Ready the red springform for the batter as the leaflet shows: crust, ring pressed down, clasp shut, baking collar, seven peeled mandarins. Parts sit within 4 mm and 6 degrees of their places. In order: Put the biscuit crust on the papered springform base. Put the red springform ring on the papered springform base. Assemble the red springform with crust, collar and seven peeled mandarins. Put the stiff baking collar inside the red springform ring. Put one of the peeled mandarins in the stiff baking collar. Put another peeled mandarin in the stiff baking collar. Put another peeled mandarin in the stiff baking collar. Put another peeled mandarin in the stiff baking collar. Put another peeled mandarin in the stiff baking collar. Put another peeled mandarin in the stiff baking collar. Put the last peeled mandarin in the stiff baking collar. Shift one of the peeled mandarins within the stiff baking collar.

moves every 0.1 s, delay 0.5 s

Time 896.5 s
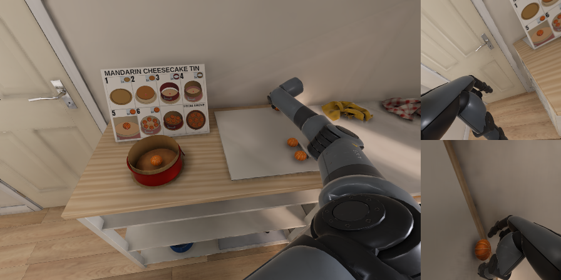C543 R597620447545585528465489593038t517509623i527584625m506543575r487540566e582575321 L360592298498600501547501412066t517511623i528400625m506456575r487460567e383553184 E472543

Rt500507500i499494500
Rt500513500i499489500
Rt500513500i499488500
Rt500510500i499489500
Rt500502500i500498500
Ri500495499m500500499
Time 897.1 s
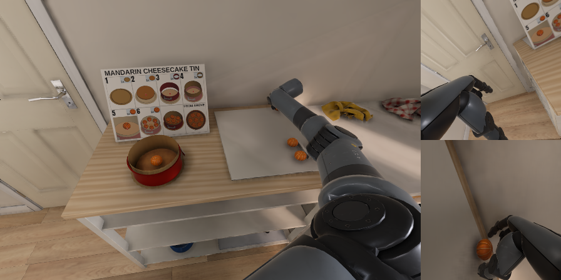C543 R597620447545585528465489593038t517509623i527583625m506543575r487540566e582575321 L360592298498600501547501412066t517511623i528400625m506456575r487460567e383553184 E472543

Rt501507498i499489497m500500497r500500497
Rt502513497i499485496
R500494500m500500497r500500497
R500483499t502516497i499485496m500500497r500500497
R492475494500499500500m500500497r500500497
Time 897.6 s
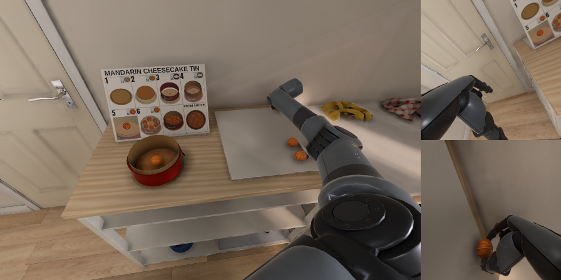C543 R597620447545585528465489593022t516520624i526573626m506543575r487540566e582575321 L360592298498600501547501412066t517511623i528400625m506456575r487460567e383553184 E472543

R477474485500498500500m500500497r500500497
R464479478500496500500m500500497r500500497e529495482
R457485475500495500500e524496484
R454491474499496500500i499485496m500500497r500501498
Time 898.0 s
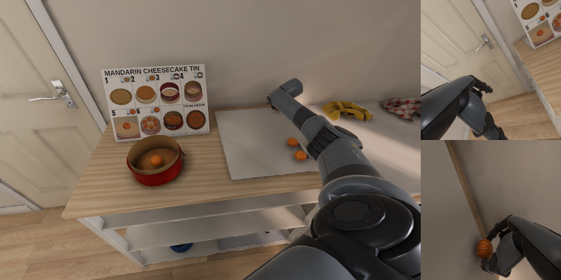C543 R597619447545585528465489593020t516520623i526570624m506544572r487540563e582575321 L360592298498600501547501412066t517511623i528400625m506456575r487460567e383553184 E472543

R454493473499496500500
R455493472500495500500
R456491470500495501500m500501498r500501499
R455491469499495501500
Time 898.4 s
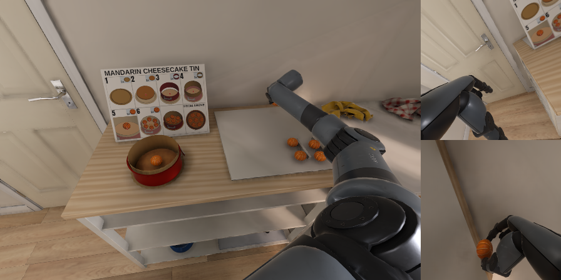C543 R588609441545585530461488592019t516521623i526570624m506544568r487540560e592573315 L360592298498600501547501412066t517511623i528400625m506456575r487460567e383553184 E472543

R454492470499495500500
R454493472499495500500
R454493472499495500500e497501503
R455492473500495500500e494502505
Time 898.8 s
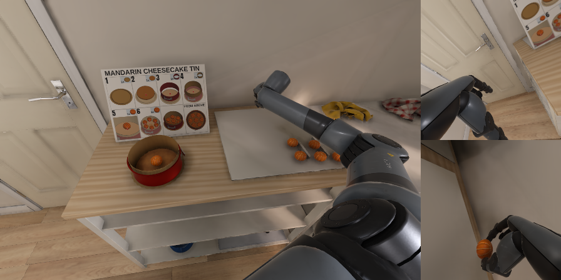C543 R568606430543584533455488589019t516521623i526570624m506544565r487541558e598573310 L360592298498600501547501412066t517511623i528400625m506456575r487460567e383553184 E472543

R455492473500495500500e490505507
R456493473499495501500e488506508
R458494472499496500500e488506508
R458493472500496500500e486506509
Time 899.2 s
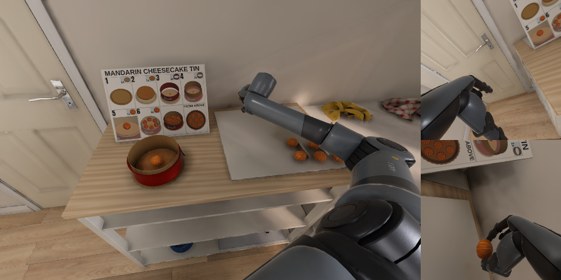C543 R548602417540584535449489585020t516521623i526570624m506545564r487542557e599574309 L360592298498600501547501412066t517511623i528400625m506456575r487460567e383553184 E472543

R457493473500495500500
R456493472499495500500
R456493470499495500500
R456493469500495500500
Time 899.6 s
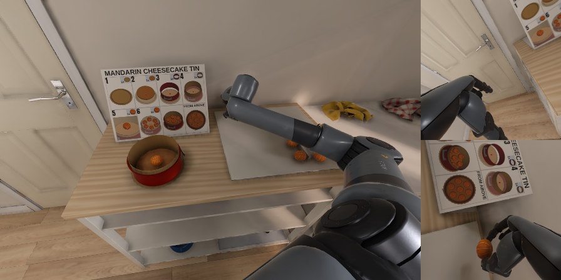C543 R530599406538584538443489581020t516521623i526570624m506545564r487542557e596576311 L360592298498600501547502412066t517511623i528400625m506456575r487460567e383553184 E472543

R456493469500495500500
R456493470500495500500
R457493472500495500500e468502512
R456495472499495501500e466501511
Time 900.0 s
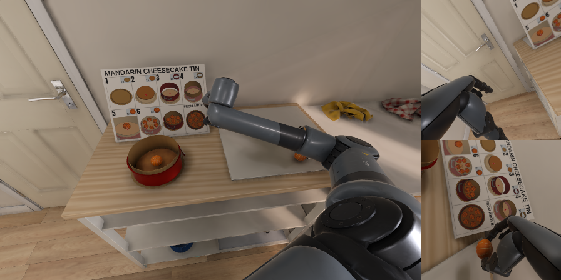C543 R509596392535585541437489577020t516521623i526570624m506545564r487542557e588579316 L360592298498600501547501412066t517511623i528400625m506456575r487460567e383553184 E472543

R455498471499495501500
R458505472500495500500
R463514477500496500500
R473519484500497500500
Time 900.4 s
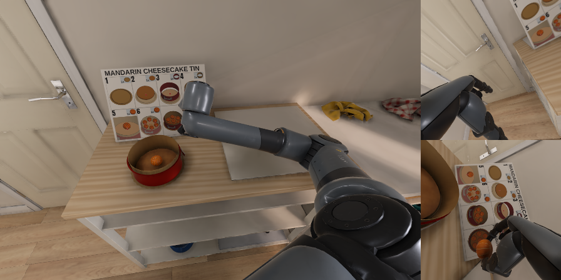C543 R489593379532584543431489572020t516521623i526570624m506545564r487542557e576582321 L360592298498600501547501412066t517511623i528400625m506456575r487460567e383553184 E472543

R486520492t504515497r500501499
R496516498
R500508500
R500503500
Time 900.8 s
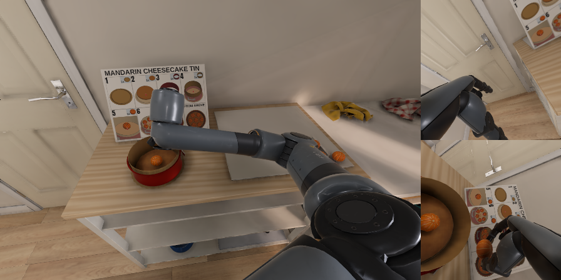C543 R469592367528585545426489567020t516521623i526570624m506545564r487542557e560584325 L360592298498600501547501412066t517511623i528400625m506456575r487460567e383553184 E472543

hold
hold
hold
hold
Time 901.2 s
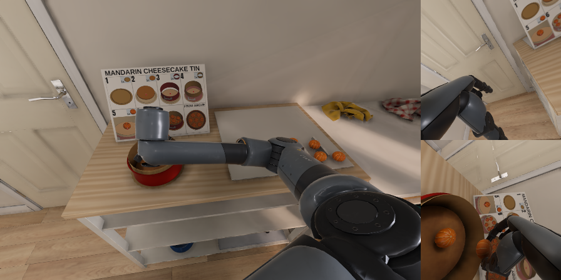C543 R462600362527585546425489565020t517521623i526570624m506545564r486543556e555587324 L360592298498600501547501412066t517511623i528400625m506456575r487460567e383553184 E472543

R501510501
R502522502
R502530502e508507495
R501532502
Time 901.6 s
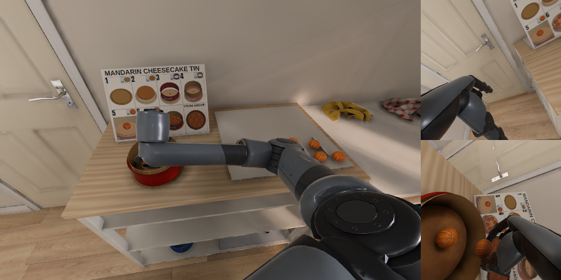C543 R461601362527585546424489565020t517521623i526570624m506545564r486543556e555587324 L360592298498600501547501412066t517511623i528400625m506456575r487460567e383553184 E472543

R500526501
R499518500
R500510500
hold
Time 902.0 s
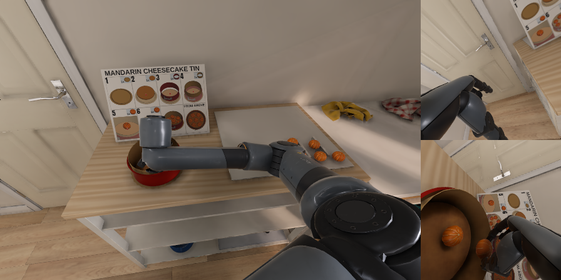C543 R462606363527585546424489565020t517521623i526570624m506545564r486543556e556589323 L360592298498600501547501412066t517511623i528400625m506456575r487460567e383553184 E472543

hold
hold
Rt501508499i500493499
Rt500499500i500499500
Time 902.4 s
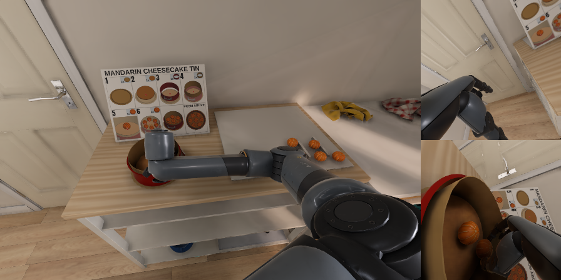C543 R462618363527585546424489565020t517521623i526570624m506545564r486543556e558592320 L360592298498600501547501412066t517511623i528400625m506456575r487460567e383553184 E472543

Ri500501500
Rt500498500i500501500
Ri500501500
hold
R500496500
R500487499t501500500
R500475499i500501500m500500501
R501466499m500499505r500499505
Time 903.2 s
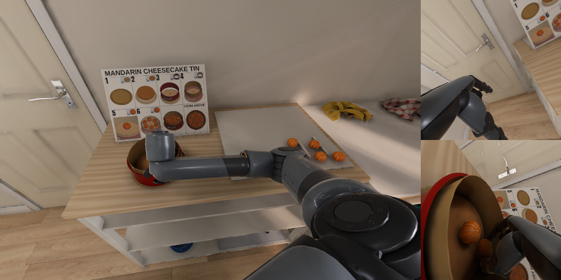C543 R462618363527585546424489565024t516518623i526572625m506545564r486543556e558592320 L360592298498600501547501412066t517511623i528400625m506456575r487460567e383553184 E472543

R501462499i500502500m500500506
R501461498m500500506r500499505e494485509
R500467499t499500500m500500506r500499505e494486508
R499475500m500500505r500499505e494490506
R499484501r500499504
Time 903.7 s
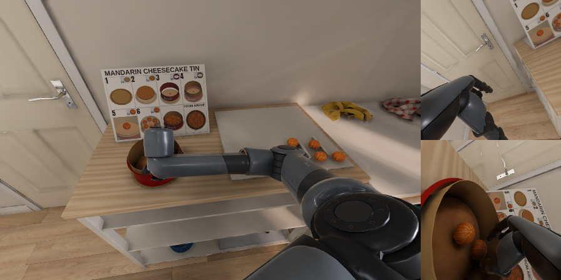C543 R462614363527585546424489565024t517518623i526572625m506545564r486543556e558591321 L360592298498600501547501412066t517511623i528400625m506456575r487460567e383553184 E472543

Rm500500502
hold
hold
B500500499
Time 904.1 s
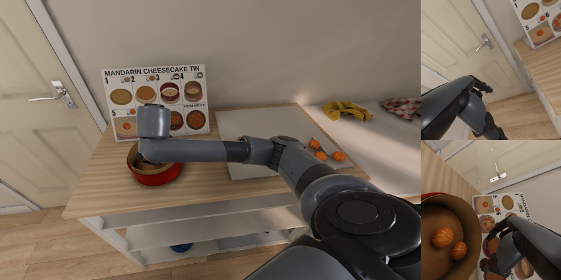C543 R462596363527585546424489565024t517518623i526574625m506544571r487542562e555585325 L360592298498600501547501412066t517511623i528400625m506456575r487460567e383553184 E472543

B496500489
B489500471
R503499499 L502499500 B482501454
L504497500 B480501447
B482501453
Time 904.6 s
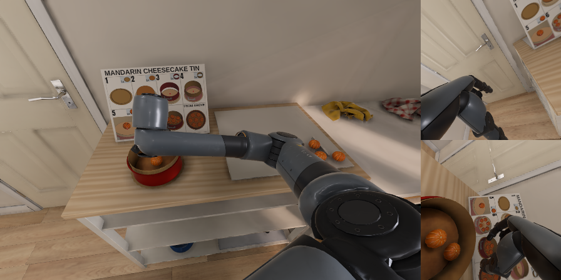C543 R462592363527585546424489565025t516518623i526574625m506544575r487541566e554584326 L360592298498600501547501412066t517511623i528400625m506456575r487460567e383553184 E472543

B488500469
B495500488
R495501500 L496503499
hold
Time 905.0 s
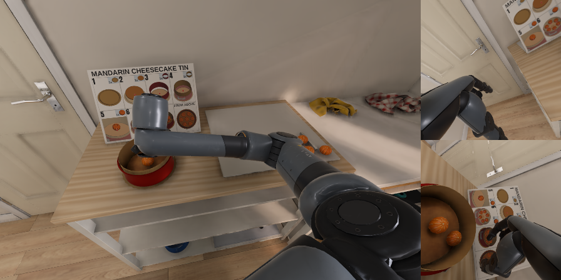C543 R462592363527585546424489565025t516518623i526574625m506544575r487541566e555584325 L360593298498600501547501412066t517511623i528400625m506456575r487460567e384553184 E472543

hold
R502499500
hold
hold
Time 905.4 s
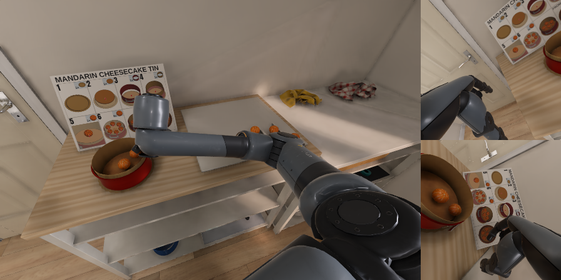C543 R462592363526585546424489564025t516518623i526574625m506544575r487541566e554584326 L360592299498600501547502412066t517511623i528400625m506456575r487460567e382553184 E472543

R501500501
R510500504498500501500
R520500509495501503500
R532502515493502505500
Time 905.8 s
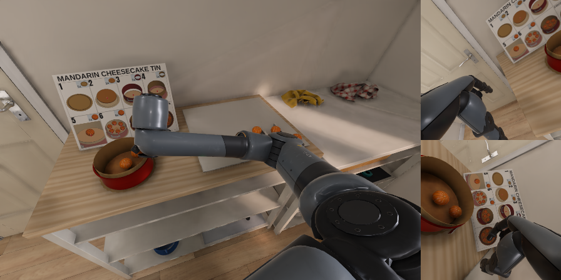C543 R462592363527585546424489565025t516518623i526574625m506544575r487541566e554584326 L360592298498600501547501412066t517511623i528400625m506456575r487460567e383553184 E472543

R540504519492502506500
R545504522491502506500
R547504523491502506500
R547504521491502507500
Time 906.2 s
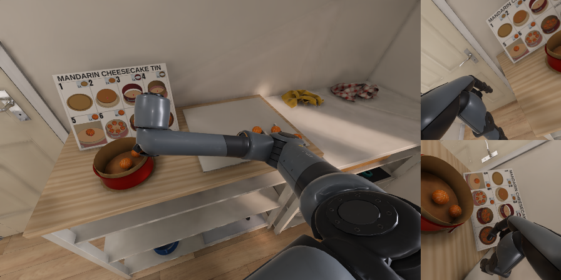C543 R463592363527585546424489565025t516518623i526574625m506544575r487541566e556584325 L360592298498600501547501412066t517511623i528400625m506456575r487460567e384553184 E472543

R547504518490502507500
R548504515490502507500
R549504513490503507500
R550504510491503507500
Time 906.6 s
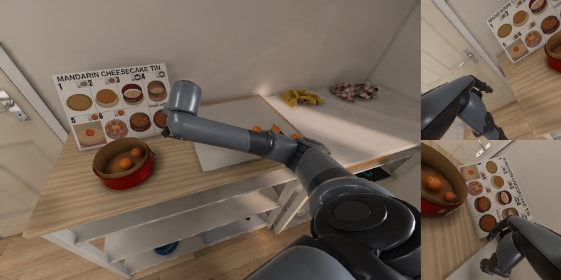C543 R480594371520592533427491568025t516518623i526574625m506544575r487541566e571585321 L360592298498600501547501412066t517511623i528400625m506456575r487460567e383553184 E472543

R551505508491502507500
R551507505491502507500
R550508503490502507500
R551507503490503507500
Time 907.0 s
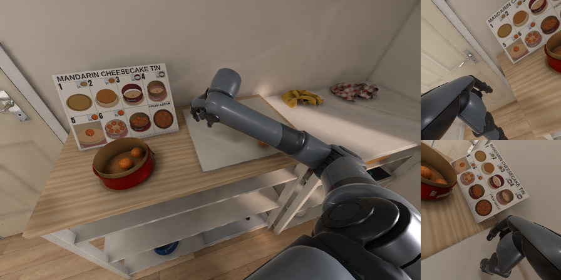C543 R500596378510598519430493571025t516518623i526574625m506544575r487541566e588586312 L360592298498600501547501412066t517511623i528400625m506456575r487460567e383553184 E472543

R551506502491502506500
R551507500491502506500
R550507498491502507500
R546509497491502507500
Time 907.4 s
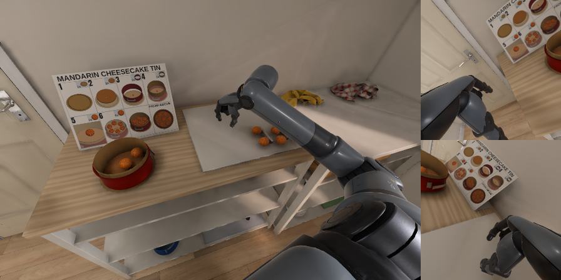C543 R522598381499600505433496574025t516518623i526574625m506544575r487541566e600586302 L360592298498600501547501412066t517511623i528400625m506456575r487460567e383553184 E472543

R540511497493502506500
R526512498495501504500
R513512498
R504507499499501500500
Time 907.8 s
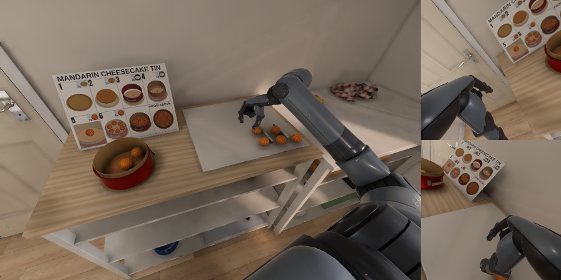C543 R545601381488599491436499577025t516518623i526574625m506544575r487541566e606588293 L360592298498600501547501412066t517511623i528400625m506456575r487460567e383553184 E472543

R501504499
hold
hold
hold
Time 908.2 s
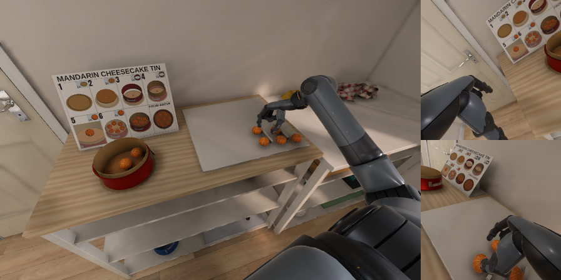C543 R561606380478596482438501578025t516518623i526574625m506544575r487541566e607590288 L360592298498600501547502412066t517511623i528400625m506456575r487460567e383553184 E472543

R499508500t500494500i500506500
R500518499t500490500i501510500
R501524498
R501524499
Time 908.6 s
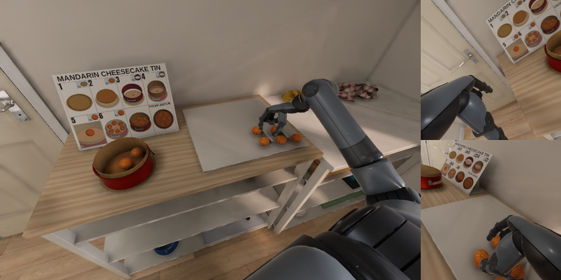C543 R562608379478596481438501579025t516518623i526574625m506544575r487541566e607591287 L360592298498600501547501412066t517511623i528400625m506456575r487460567e383553184 E472543

R501520500
R500514500
R499507500
R500504500
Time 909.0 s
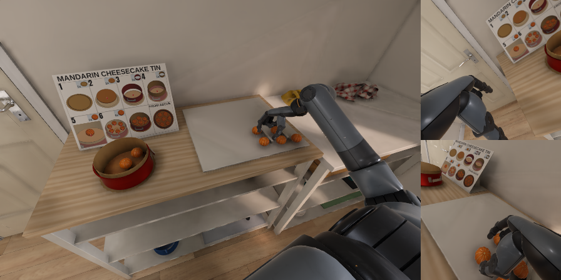C543 R562612379478596481438502579031t516514623i526579625m506544575r487541566e607592286 L360592298498600501547501412066t517511623i528400625m506456575r487460567e383553184 E472543

hold
R500500500
hold
hold
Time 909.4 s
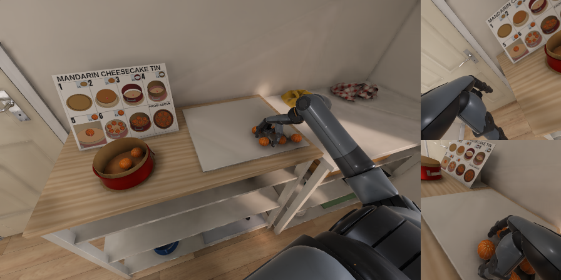C543 R562621379478596481438502579039t516508623i527584625m506544575r487541566e606595284 L360592298498600501547501412066t517511623i528400625m506456575r487460567e383553184 E472543

hold
Rt501505500i500497500
Rt500510500i499492500
Rt500513500i499488500
Rt500510500i499488500
Rt500508500i499495500
Rt500496500i500499500
Rt501502499i500494498m500500499r500500499
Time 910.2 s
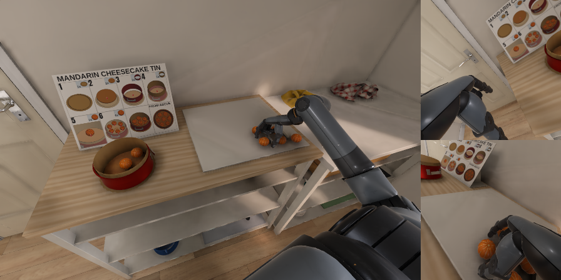C543 R562622379478596481438501579038t516509623i527584625m506544575r487541566e606595284 L360592298498600501547501412066t517511623i528400625m506456575r487460567e383553184 E472543

Rt501508498i499488497m500500497r500500497
R500498500t502514498i499486497
R499489500m500500497r500500497
R496478499500499500500t502516497i499486497m500500497r500500497
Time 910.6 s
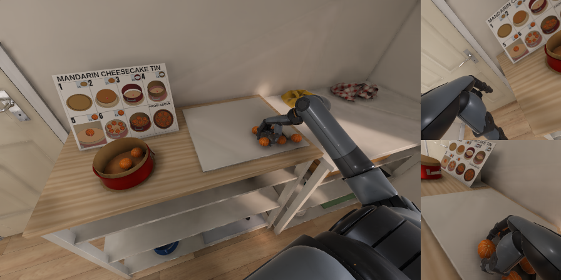C543 R562622379478596481438501579022t516520624i526573625m506544575r487541566e606595284 L360592298498600501547501412066t517511623i528400625m506456575r487460567e383553184 E472543

R484472495t502516497i499485496m500500497
R469471491500498500500m500500497r500500497
R459475488500497500500m500500497
R455480487500497500500m500500497r500501497
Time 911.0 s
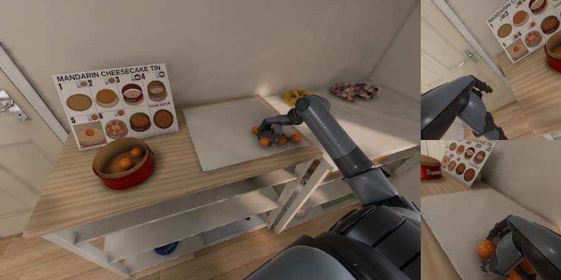C543 R562621379478596481438502579021t516519623i526570624m506544573r487541564e606595284 L360592298498600501547501412066t517511623i528400625m506456575r487460567e383553184 E472543

R452484487499496500500
R451485487500496500500m500500497r500501498
R451486486500497501500
R452486484500497501500
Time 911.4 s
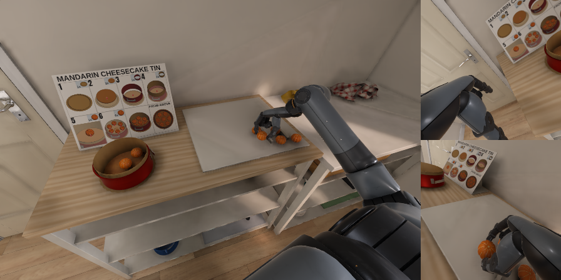C543 R555611377478596481437502578020t515521623i526570625m506544569r487541561e606593286 L360592298498600501547501412066t517511623i528400625m506456575r487460567e383553184 E472543

R452488483500496501500t504515497m500501499r500501499
R451490483500496501500
R451491484500497500500
R451491483500497500500
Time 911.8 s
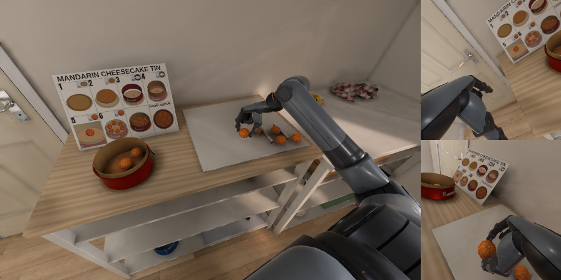C543 R534603371480596479433502574020t515521623i526570625m506544566r487542558e604591292 L360592298498600501547501412066t517511623i528400625m506456575r487460567e383553184 E472543

R451492483500497501500
R450494484500497501500
R449497485500496501500
R448499485500496501500
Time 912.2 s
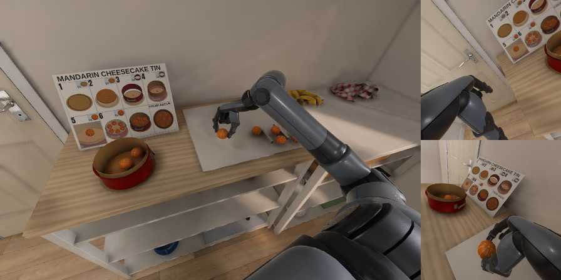C543 R513598364481596478429502570020t516521623i526570625m506545564r486543557e599590300 L360592298498600501547502412066t517511623i528400625m506456575r487460567e383553184 E472543

R449500486500497501500
R450500487501497501500
R450501486501496501500
R450502484500496500500
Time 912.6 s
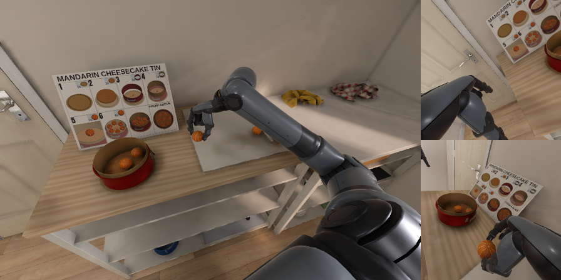C543 R491594357482596477426502567020t516521623i526570625m506545564r486543556e589589310 L360592298498600501547501412066t517511623i528400625m506456575r487460567e383553184 E472543

R449504484500497500500
R449505484500497501500
R449506484500497501500
R450507484500497501500
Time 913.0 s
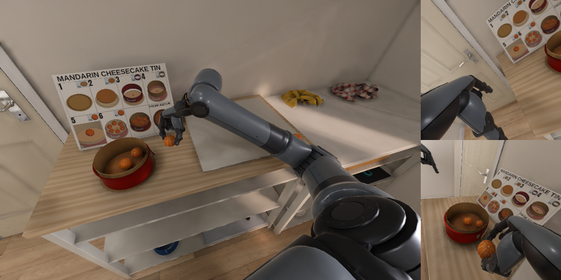C543 R468594350483596476422502563020t516521623i526570625m506545564r486543556e573589318 L360592298498600501547501412066t517511623i528400625m506456575r487460567e383553184 E472543

R453509485500497501500
R458510488500497501500
R470510492
R483510495
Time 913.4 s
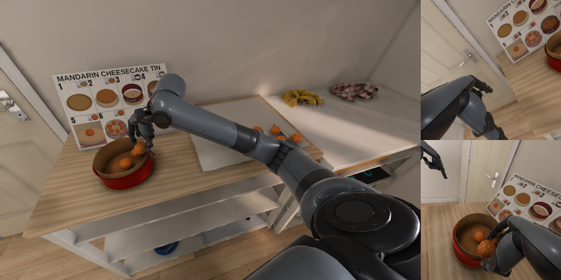C543 R445596343485596475419502558020t516521623i526570625m506545564r486543556e555588323 L360592298498600501547501412066t517511623i528400625m506456575r487460567e383553184 E472543

R494507498500500501500
hold
R501501501
hold
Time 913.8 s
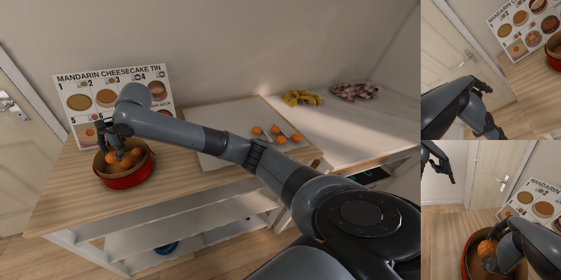C543 R427599337486596474416503554020t516521623i526570625m506545564r486543556e537587323 L360592298498600501547501412066t517511623i528400625m506456575r487460567e383553184 E472543

hold
hold
R501510499
R501520499
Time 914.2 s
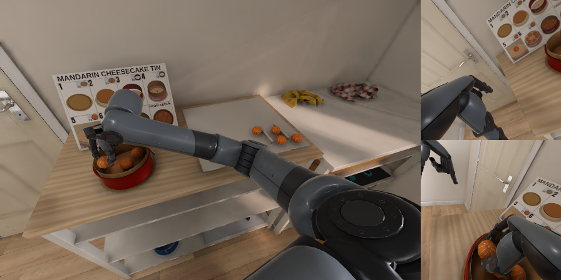C543 R420602335486596474415502553020t516521623i526570625m506545564r486543556e534588322 L360592298498600501547501412066t517511623i528400625m506456575r487460567e383553184 E472543

R501528499
R500531499
R500526499
R500518500
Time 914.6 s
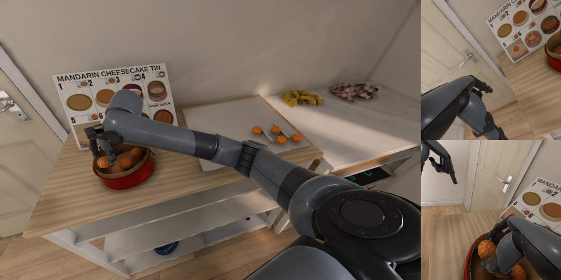C543 R420602336486595474415502553020t516521623i526570625m506545564r486543556e534588322 L360592298498600501547501412066t517511623i528400625m506456575r487460567e383553184 E472543

R500510500
R500504500
hold
R500500500
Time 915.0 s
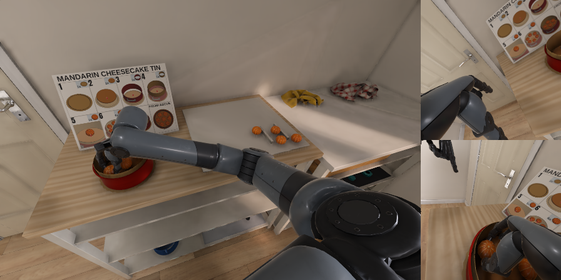C543 R420615335486595474415502553020t516521623i526570625m506545564r486543556e536592319 L360592298498600501547501412066t517511623i528400625m506456575r487460567e383553184 E472543

hold
hold
Rt502508499i499492499
Rt501500500i500499500
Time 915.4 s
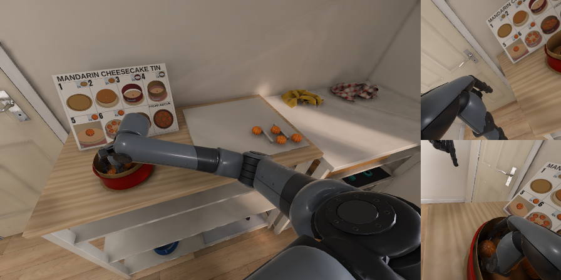C543 R420619335486595474415502553020t516521623i526570625m506545564r486543556e537594318 L360592298498600501547501412066t517511623i528400625m506456575r487460567e383553184 E472543

Rt500499500i500501500
Rt500498500i500501500
Rt500498500i500502500
Rt500498500i500502500
hold
Ri500502500m500499502r500499502
Rm500499506r500499505
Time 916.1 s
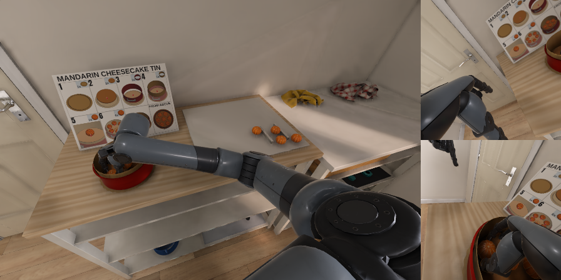C543 R420619335486595474415502553023t516519623i526571625m506545564r486543556e537594318 L360592298498600501547501412066t517511623i528400625m506456575r487460567e383553184 E472543

Rt501500500m500500506r500499505
R500494500i500501500m500500506r500499505
R500483501m500500505r500499505
R502470501501500500500m500499504r500499505
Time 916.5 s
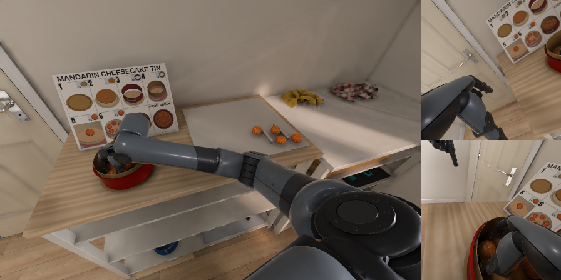C543 R420619335485595474415502553026t516517623i526574625m506545564r486543556e537594318 L360592298498600501547501412066t517511623i528400625m506456575r487460567e383553184 E472543

R505459500m500500503
R516458502502502499500
R533467507505504497500
R544476510506506496500e532492509
